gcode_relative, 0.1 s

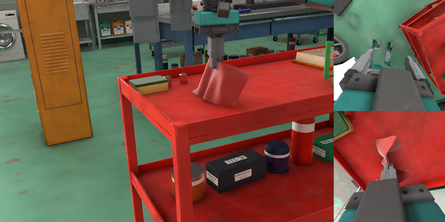R 464 -485 909, 5 -1 -100, -80 -60 -3, 2. L 403 -74 1047, 0 0 -100, 0 -100 0, 94. Camera 215 338 1094, 40 -85 -33, -91 -40 -7

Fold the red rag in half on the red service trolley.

T1 G91 G1 X0.0 Y0.0 Z0.0 A0.0 B0.0 C0.0 S0.2
